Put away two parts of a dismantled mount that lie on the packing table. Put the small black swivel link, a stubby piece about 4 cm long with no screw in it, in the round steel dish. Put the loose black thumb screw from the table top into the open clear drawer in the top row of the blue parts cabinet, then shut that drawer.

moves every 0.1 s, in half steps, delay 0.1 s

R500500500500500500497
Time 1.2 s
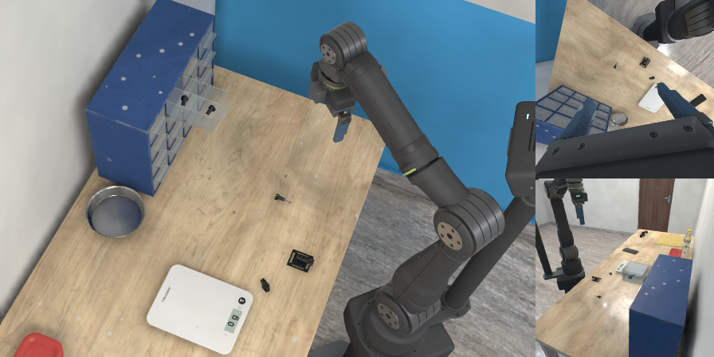C558 R560830491500600500541500409110

R497512494500504500500
R494530485500512500491
R488552473500524500500
R483572464500532500494
R480584457500538500500
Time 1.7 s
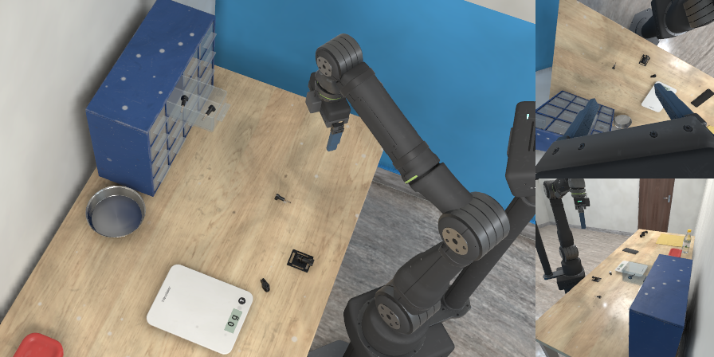C558 R558837487500600500530500405095

R480586457500538500493
R480588457500540500500
R480588457500540502494
R479590455500540502500
R479590455500540500494
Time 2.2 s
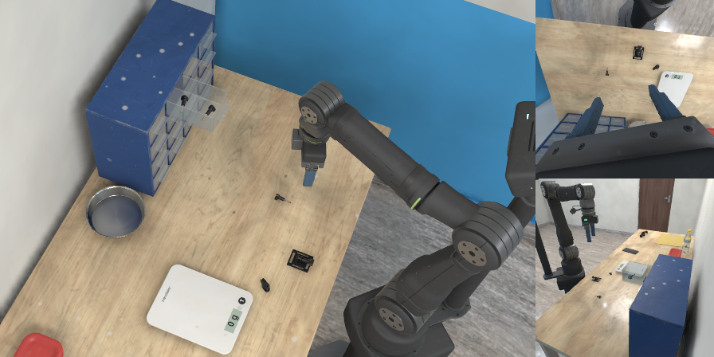C558 R553860476500600501496501400082

R477590455500538500500
R479588455498538502493
R479588455498540502500
R480586457500540500494
R478588457500538500500
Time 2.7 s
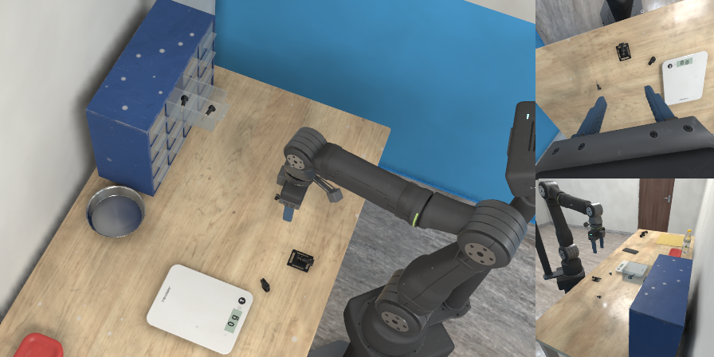C558 R547883464500600500462500408063

R479590455500538502494
R480586457500538502500
R480586457500540500494
R478590457498540500500
R479590455498540502494
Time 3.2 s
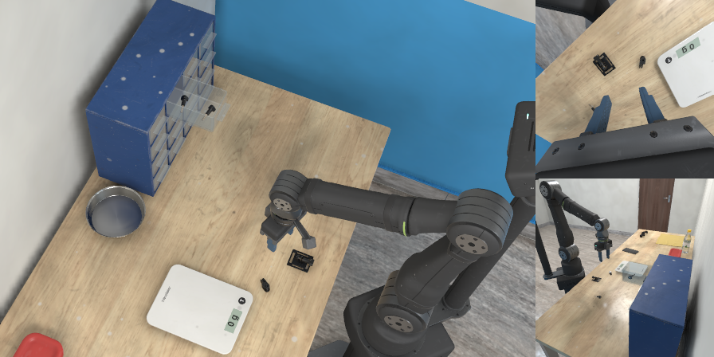C558 R542906453501600501432501427051

R480586457500538502500
R480586457500538502497
R483570464500532502500
R488552473498524500500
R492530485498514500500
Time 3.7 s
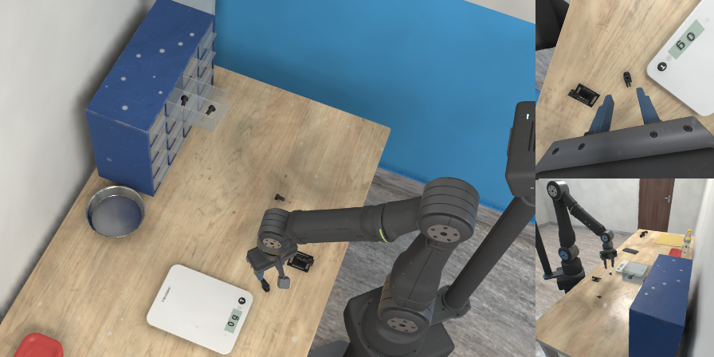C558 R537927443500600501412501452042

R497514492
hold
hold
R500502502
R500514500500498500500
R500528500500494500500
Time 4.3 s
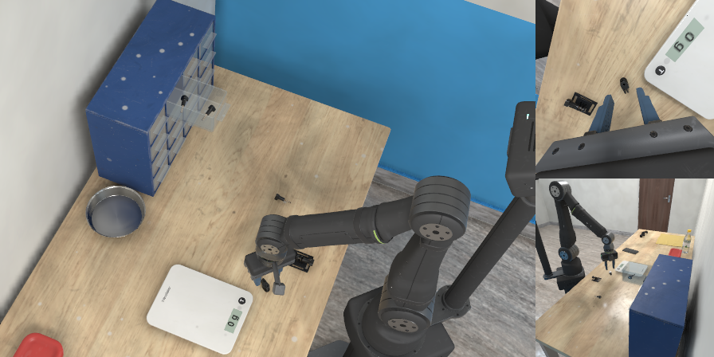C558 R537930441500600500411500455042

R500540498500490500500
R500546500500490502500
R500544498500490500500
R502532500500492500500
R500516500
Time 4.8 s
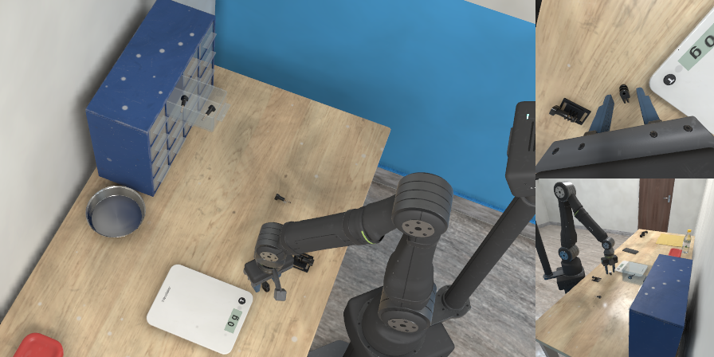C558 R537940441500600500414500449042

hold
hold
R500500500500500500460
R500500500500500500460
R500500500500500500460
hold
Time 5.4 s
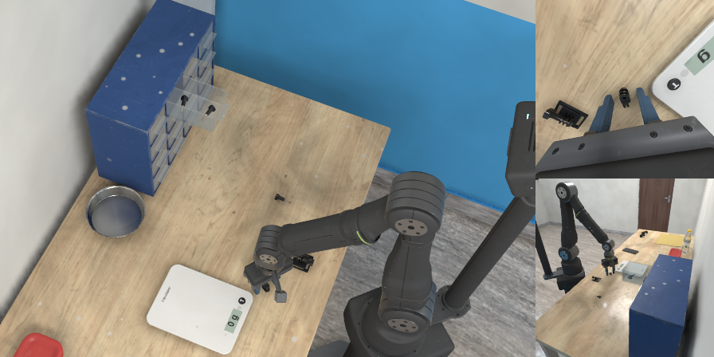C558 R537942441500600500415500447042

R500500500500500500461
hold
hold
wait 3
R500476500500498500500
R494450503500494500500
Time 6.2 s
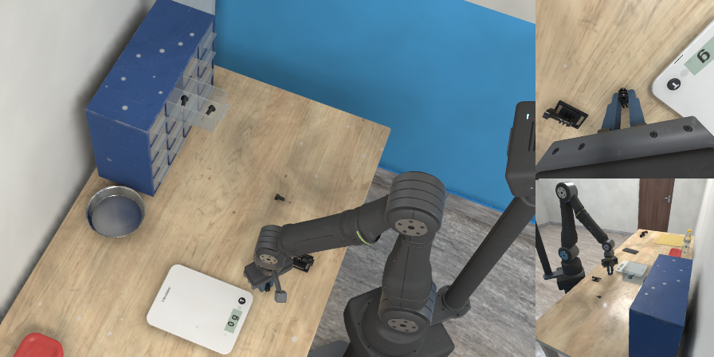C558 R537941441500600500415500447015

R477428509500490500500
R455422521500488500500
R428440533500488500500
R407468542500488500500
R395492546500488498500
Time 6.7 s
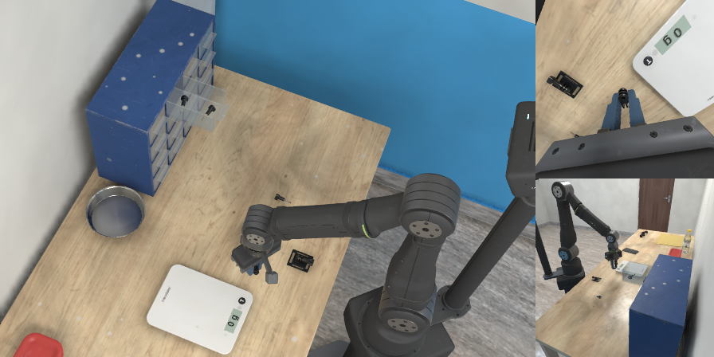C558 R526925446500600500420500440015

R394500548500488500500
R394504548500490502500
R396504548502490502500
R396504548502490502500
R394504548500490502500
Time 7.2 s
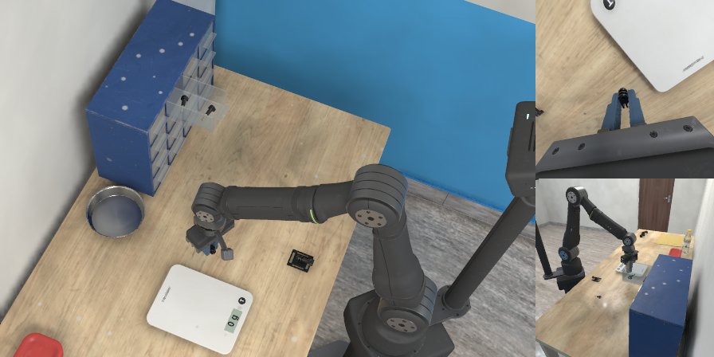C558 R499925458501600500427501432015

R394504548500490500500
R394504548500490500500
R396504548500490502500
R394504550500488502500
R398504547500488502500
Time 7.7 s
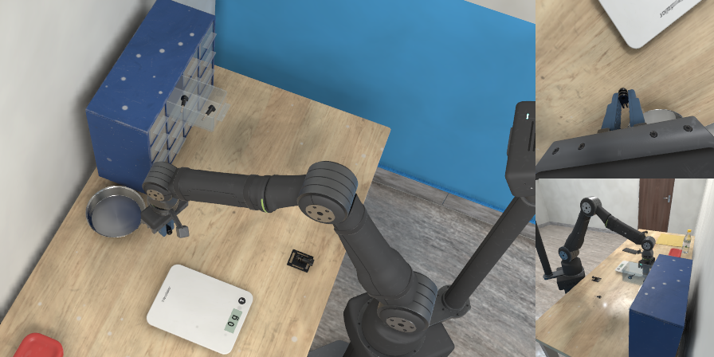C558 R472926470500600500433500426015

R394504548500490502500
R399502545500490502500
R403504542500490500500
R422504536500492500500
R447502524
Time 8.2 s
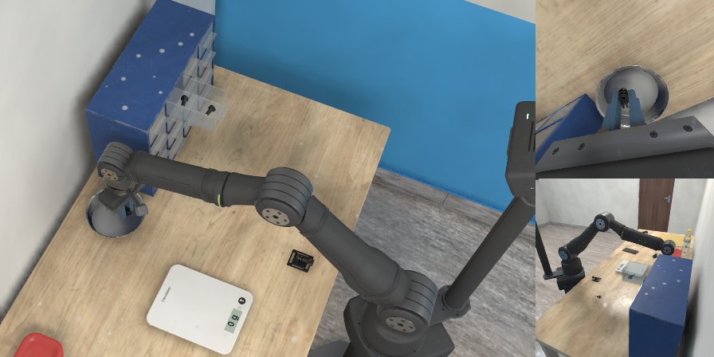C558 R448927480500600500440500420015

R472500514502498502500
hold
hold
hold
R500522500
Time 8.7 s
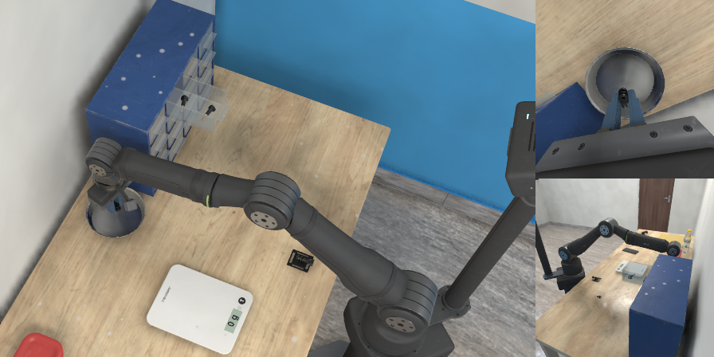C558 R441927484500600500442500419015

R500544500
R500556500
R500548500500500500516
R500530500
R500512500
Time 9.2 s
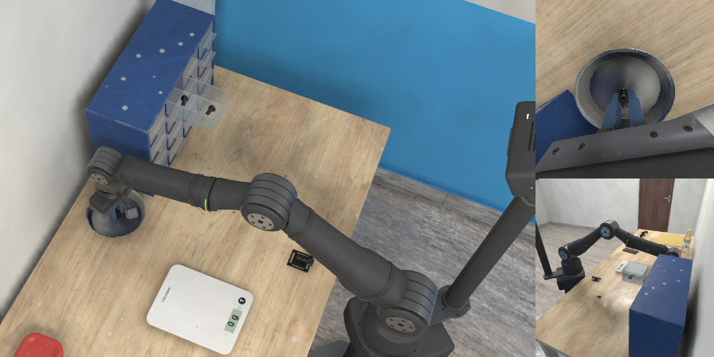C558 R441937484500600500442501419015

hold
hold
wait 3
R500476500
R502452500
R518430495500498500500
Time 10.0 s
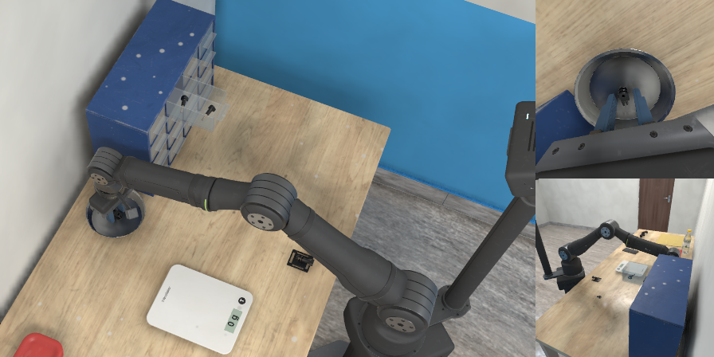C558 R441935484500600500442500419031

R539428488
R570444482500496500500
R593474474500492500503
R609494472500490500500
R607500474500492500504
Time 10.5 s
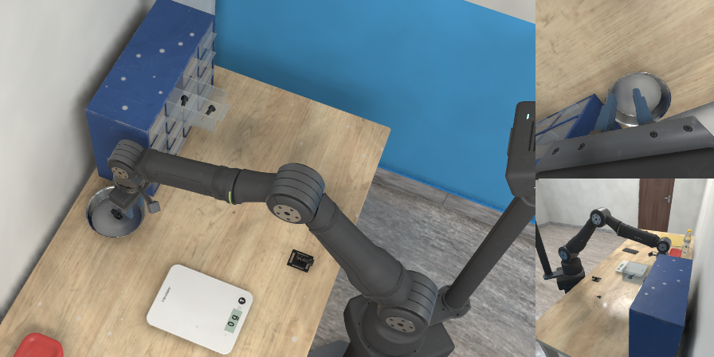C558 R456923479500600501445500416031

R609502484498492498500
R608504492498492498500
R612504504500492498500
R611506512500492500500
R608506523500492500500
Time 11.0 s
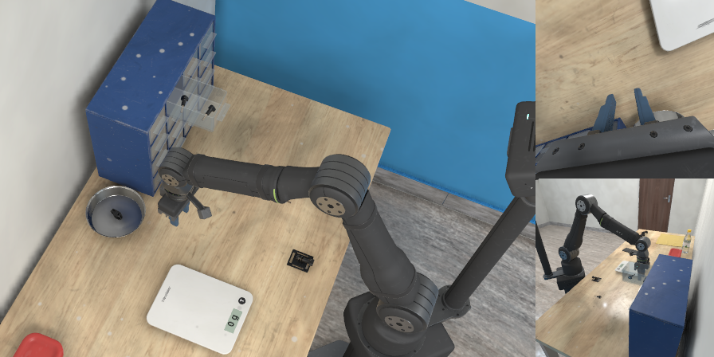C558 R484923478500600500451500413035

R606508533500492498504
R599508540500492498500
R600510546500492498500
R600508550500492500500
R596510551500492500500
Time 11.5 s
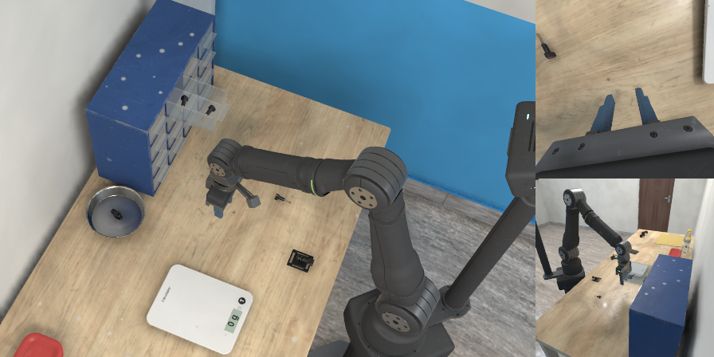C558 R509925486500600500457500410039

R597510553502492500500
R597510553502492498503
R594508551500492498500
R590508548500494498500
R568508537500496498500
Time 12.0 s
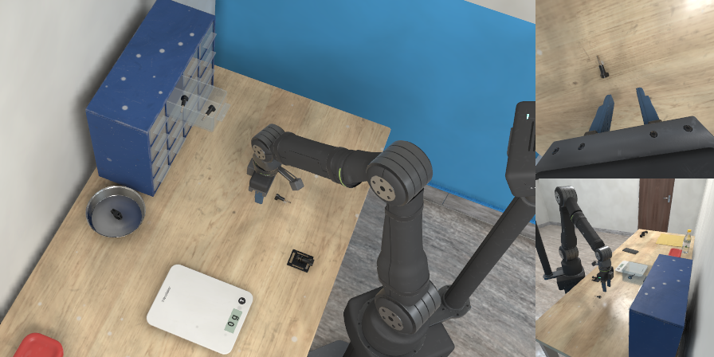C558 R536928501499600499465499406042

R551504529502496500500
R526502514
R511500504
hold
hold
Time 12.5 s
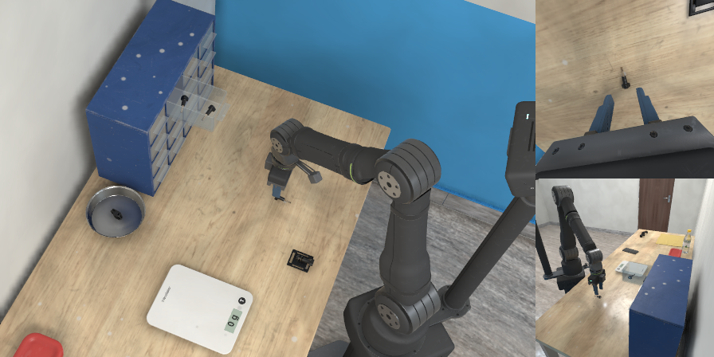C558 R545929505500600500467500406042

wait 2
R500514500
R500530500500498500500
R498544500
R500550498500498500500
R500546498500498500500
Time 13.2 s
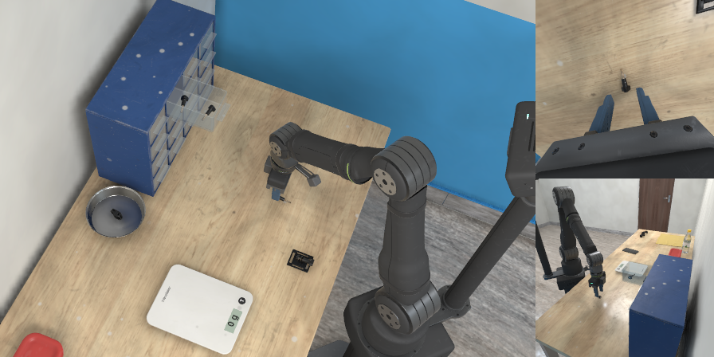C558 R544934505500600500467500405042

R500534498500498500500
R498518500
hold
hold
R500500500500500500460
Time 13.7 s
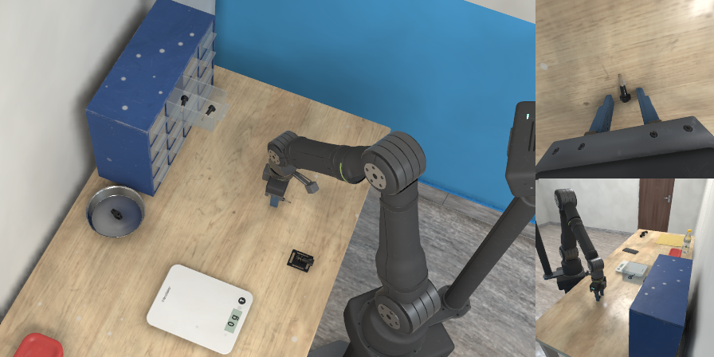C558 R544941505500600500469500405042

R500500500500500500460
R500500500500500500460
hold
R500500500500500500464
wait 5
R500476500500496500500
R498450500500492500500
